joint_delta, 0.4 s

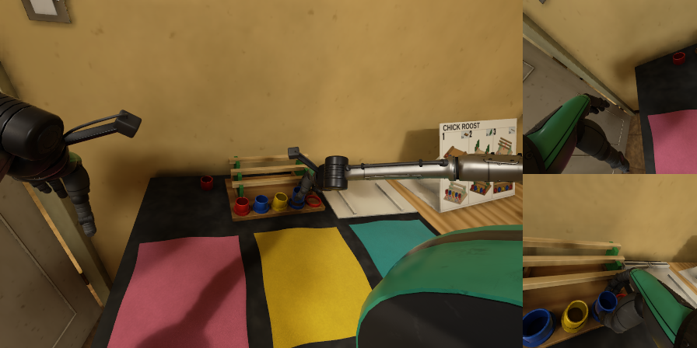R joints 27 101 -45 113 36 -47 117, 474 -517 868, 34 10 -94, 49 -87 8, 34, tips 15 22 124, 23 72 125, 6 70 125, -10 43 56, -22 42 51. L joints 61 2 -40 100 13 -110 43, 539 -14 1006, 0 0 -100, -100 0 0, 96, tips 15 12 123, 21 -106 124, 4 -106 125, -13 -107 122, -28 -104 102. Torso joints 232. Base. Head -38 28. Camera 134 -57 1302, 62 -54 -56, -61 -79 8

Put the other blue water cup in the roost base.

R497486498489486500503485t501511498i499495499m500495499r500500500l501499501 B500500500
